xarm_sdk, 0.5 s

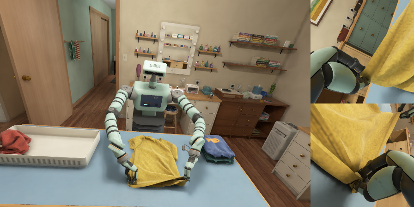R 755 -127 815, 41 -8 -91, 21 98 1, 0, tips 14 39 101, 18 49 104, 4 43 101. L 776 178 869, 38 0 -93, -76 57 -31, 0, tips 11 -42 102, 19 -47 105, 3 -43 104. Base. Camera 1271 -110 1514, -91 12 -41, 8 99 11
right.set_servo_cartesian([754.6, -127.1, 814.5, 179.6, 24.9, 167.7])
right.set_gripper_position(0)
right.move_thumb(14.1, 39.0, 100.9)
right.move_index(18.0, 49.4, 104.4)
right.move_middle(3.7, 43.2, 101.4)
left.set_servo_cartesian([776.3, 178.4, 868.9, -161.4, 12.5, -122.8])
left.set_gripper_position(0)
left.move_thumb(11.2, -42.2, 101.7)
left.move_index(18.8, -46.5, 105.2)
left.move_middle(3.4, -43.1, 103.6)
base.move(0.0, 0.0, 0.0)

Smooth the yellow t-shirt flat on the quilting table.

right.set_servo_cartesian([754.6, -127.4, 811.1, 179.8, 24.8, 167.9])
right.move_thumb(15.6, 57.4, 91.7)
right.move_index(16.7, 32.4, 97.1)
right.move_middle(3.7, 41.1, 100.8)
left.set_servo_cartesian([776.8, 178.5, 868.2, -161.4, 12.5, -122.8])
left.move_thumb(13.3, -45.2, 100.1)
left.move_index(16.7, -39.1, 102.9)
left.move_middle(3.5, -42.6, 103.5)
base.move(-0.1, 0.0, 0.0)
